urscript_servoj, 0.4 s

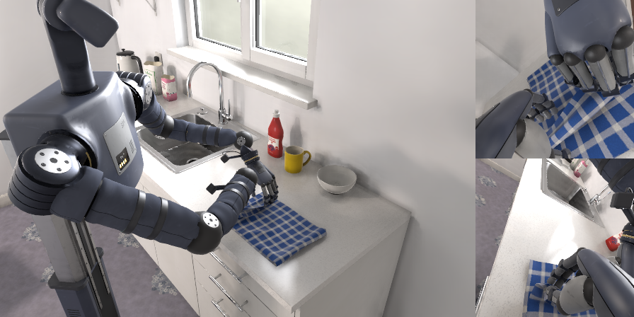R joints 56 -10 -92 67 80 -50 -40, 357 241 971, 0 0 -100, -34 94 0, 0, tips 16 42 122, 21 57 124, 5 58 124, -12 54 122, -27 56 109. L joints -6 46 -4 98 72 -56 -45, 440 340 952, 3 -2 -100, -71 71 -4, 59, tips 15 -9 124, 21 -84 125, 4 -84 125, -13 -84 122, -28 -86 109. Torso joints 908. Camera 498 -744 1789, -11 85 -52, 99 11 -3
servoj([0.9690, -0.1727, -1.6030, 1.1617, 1.3937, -0.8762, -0.6995]) # right
rq_move(254) # right
set_thumb([0.016, 0.042, 0.122]) # right
set_index([0.021, 0.057, 0.124]) # right
set_middle([0.005, 0.058, 0.124]) # right
set_ring([-0.012, 0.054, 0.122]) # right
set_little([-0.027, 0.056, 0.109]) # right
servoj([-0.1131, 0.8026, -0.0719, 1.7125, 1.2482, -0.9777, -0.7902]) # left
rq_move(97) # left
set_thumb([0.015, -0.009, 0.124]) # left
set_index([0.021, -0.084, 0.125]) # left
set_middle([0.004, -0.084, 0.125]) # left
set_ring([-0.013, -0.084, 0.122]) # left
set_little([-0.028, -0.086, 0.109]) # left
set_torso([0.908])

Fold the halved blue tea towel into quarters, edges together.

servoj([0.9909, -0.1554, -1.5872, 1.1927, 1.4009, -0.8988, -0.6860]) # right
set_thumb([0.016, 0.045, 0.121]) # right
set_index([0.021, 0.055, 0.124]) # right
set_middle([0.005, 0.057, 0.124]) # right
rq_move(98) # left
set_thumb([0.015, -0.010, 0.124]) # left
